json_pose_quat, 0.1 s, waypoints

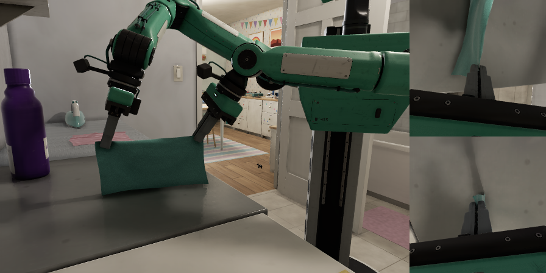R 599 -569 124, 20 -27 -94, -80 -60 0, 2. L 477 -394 125, 3 -56 -83, -75 -57 35, 2. Camera 1101 -184 260, -93 -29 -20, -30 95 0
{"right": {"position": [0.599, -0.569, 0.124], "rotation": [0.076, 0.881, -0.442, 0.151], "gripper": 0.002}, "left": {"position": [0.477, -0.394, 0.125], "rotation": [0.259, 0.875, -0.387, 0.134], "gripper": 0.002}}

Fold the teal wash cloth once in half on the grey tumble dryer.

{"right": {"position": [0.592, -0.574, 0.132], "rotation": [0.078, 0.879, -0.445, 0.153], "gripper": 0.000}, "left": {"position": [0.470, -0.400, 0.134], "rotation": [0.284, 0.873, -0.378, 0.118], "gripper": 0.000}}
